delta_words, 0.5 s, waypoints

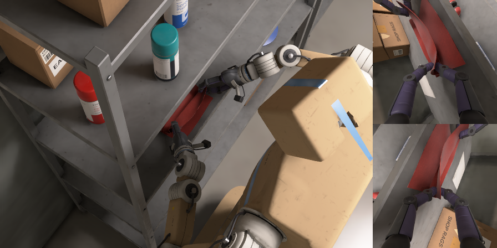R 59 1585 822, -80 59 -7, -59 -81 -5, 0, tips 0 -2 146, 0 9 147. L -35 1586 684, -20 59 78, 14 81 -57, 0, tips 0 6 145, 0 -8 149. Camera 2578, 0 91 40, 100 0 0

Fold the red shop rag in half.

R right 9 down 13 near 6 tipright 3t500525484i500463475 L right 9 down 14 near 6 tipnear 3 tipright 1 open 1t500474484i500542470
